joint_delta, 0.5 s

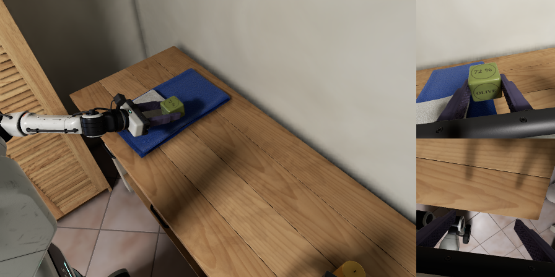R joints 120 64 -96 105 -72 107 -137, 407 -332 113, 0 0 -100, 0 -100 0, 128. L joints 84 77 -81 122 32 -47 -115, 607 329 120, 93 -5 -35, -5 -100 0, 60. Torso joints 139. Camera 280 -288 813, 39 49 -78, 77 -64 -2

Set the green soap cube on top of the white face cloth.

R500500500500500500500500 L466634500451543631434491
